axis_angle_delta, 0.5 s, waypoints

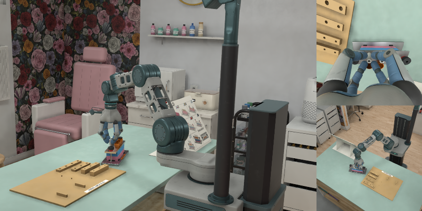R 640 -143 960, 0 0 -100, -39 -92 0, 20, tips 0 -20 157, 20 0 157, 0 20 157, -19 0 157. Base. Camera -502 1385 1522, 49 -85 -20, -86 -50 3

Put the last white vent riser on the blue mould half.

position: -0.1 0.0 3.8; rotation: 0.87 0.47 0.15 0.2; gripper: 2.2; thumb: 0.0 0.0 0.0; index: 0.0 0.0 0.0; middle: 0.0 0.1 0.0; ring: -0.1 0.0 0.0
base: 0.0 0.0 0.0
